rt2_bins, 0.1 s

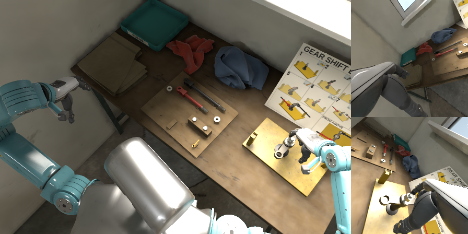R 470 -436 954, 1 0 -100, 92 39 1, 56, tips 15 -1 125, 16 96 125, 7 44 74. L 378 278 1161, 0 0 -100, -100 0 0, 96, tips 15 12 123, 21 -106 124, 4 -106 125. Base. Camera 76 -144 1830, 43 16 -89, 24 -97 -5

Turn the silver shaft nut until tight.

0 125 125 128 128 128 128 110 128 128 128 128 128 128 128 128 128 128 128 128 128 128 128 0 128 128 128 128 128 128 128 128 128 128 128 128
